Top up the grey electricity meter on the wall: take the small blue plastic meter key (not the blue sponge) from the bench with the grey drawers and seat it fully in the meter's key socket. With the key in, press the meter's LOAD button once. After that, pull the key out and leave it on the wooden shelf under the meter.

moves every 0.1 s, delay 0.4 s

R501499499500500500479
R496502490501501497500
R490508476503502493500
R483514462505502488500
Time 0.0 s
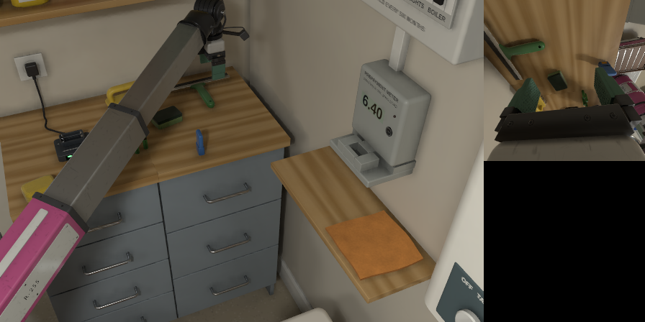C541 R478709600500600500539500408094e466668579

R481518455506503485500
R479519452507503484500
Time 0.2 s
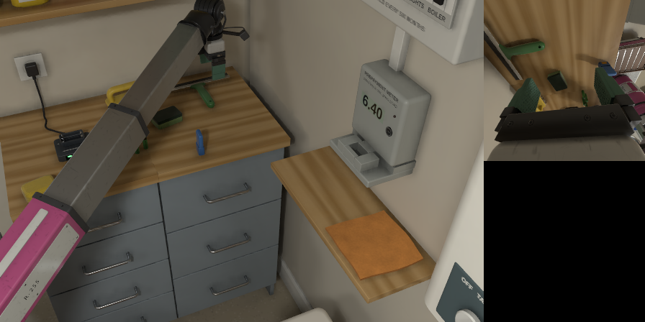C541 R478710599501600500539500408092e465668578

R479519451507503484500
R479518451506503484500
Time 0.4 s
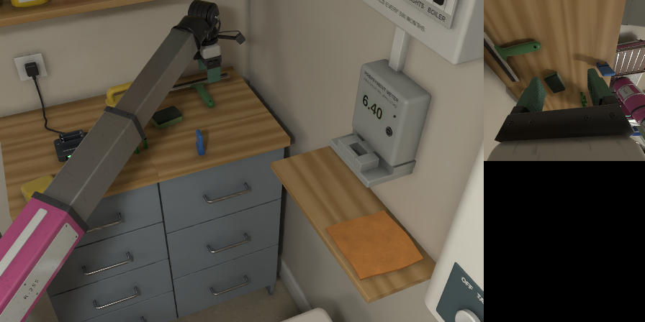C541 R475712594506600502537500407073e463670574

R480517453505503485500
R482515458505503486500
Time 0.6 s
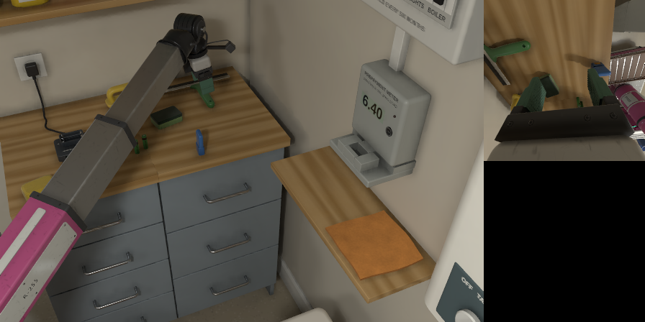C541 R471716585518598506535500406073e454674564

R486512464504503488500
R490508476503502492500
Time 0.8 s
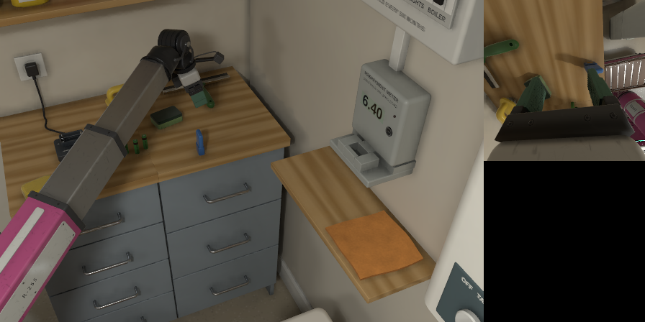C541 R466720575529595510534500406073e444680552

R496503489
hold
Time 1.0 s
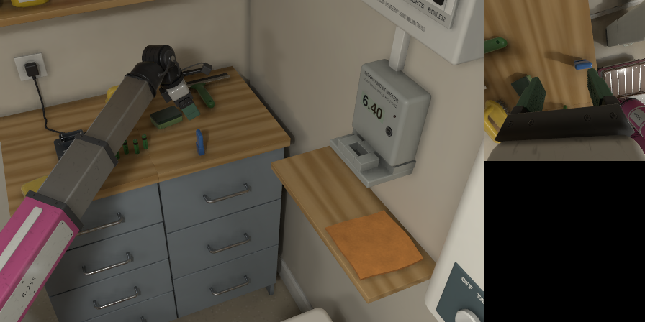C541 R462724566539591513532500405073e435685541

hold
hold
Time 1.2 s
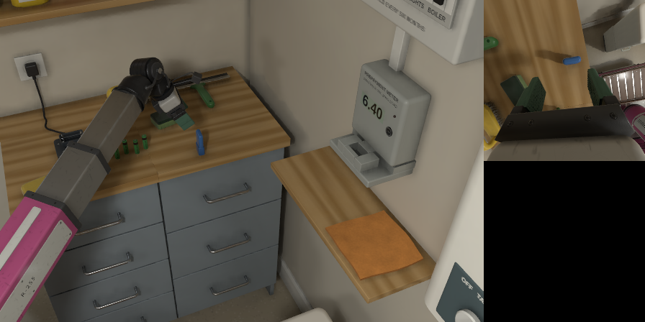C541 R459727559547587515529500404073e426691530

hold
hold
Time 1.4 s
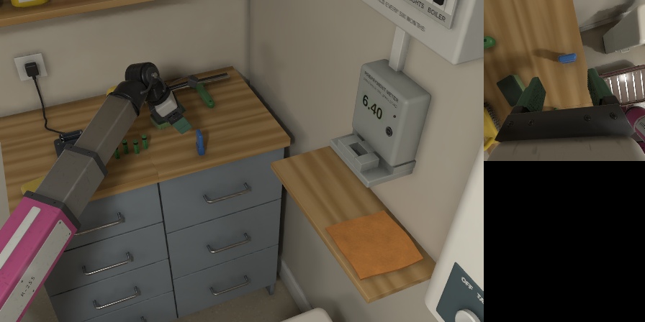C541 R459727558548586515529500404073e425692529

hold
R501498498
hold
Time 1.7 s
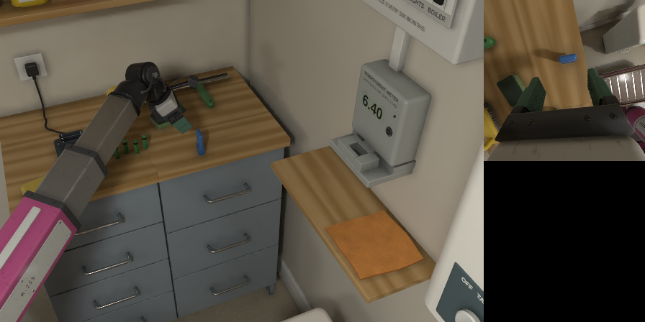C541 R459727558548587515529500404073e425692529

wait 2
R508512499500499500500
R515526499
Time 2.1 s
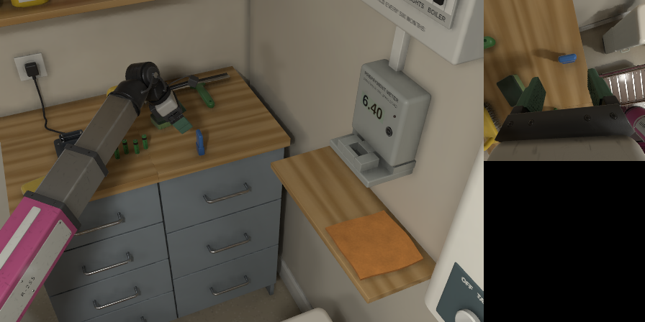C541 R459727558548587515529500404073e425691529

R519532500500499500500
R517528501
R515522502
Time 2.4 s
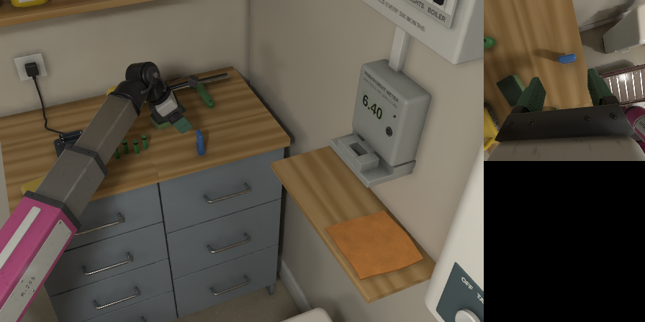C541 R459727558548587515529500404073e425691529

R513517503
R510513503
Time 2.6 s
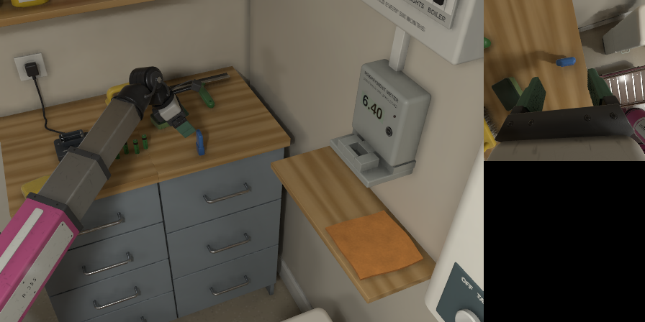C541 R461732558548587515530500405073e428696529

R508510502
hold
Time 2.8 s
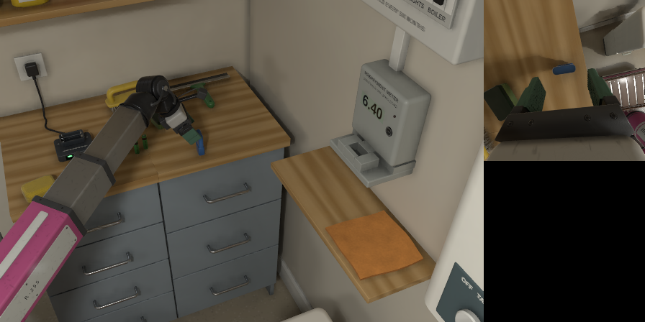C541 R465738558548586515531500405073e431701529

R502501500
R501499499
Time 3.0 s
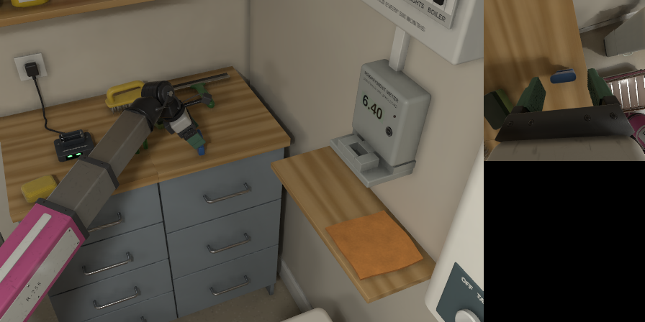C541 R468742559548587515531500405073e433705530

hold
hold
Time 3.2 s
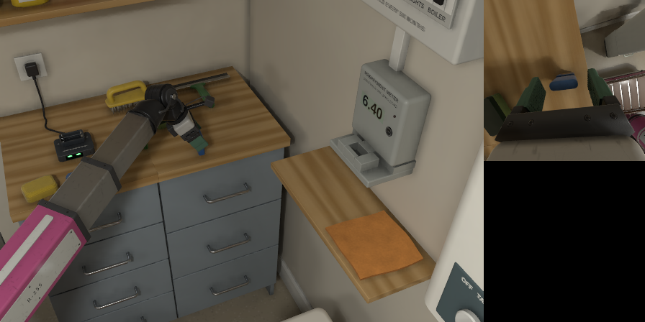C541 R469745559548587515531500405073e435707530

R500499499500500501460
R500499499500500501460
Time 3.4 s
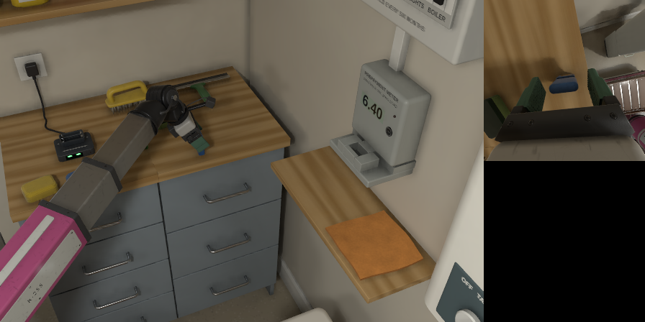C541 R469745560548587515531500405073e435707530

R501499499500500500460
R501498499500500500460
R501498499500500500460
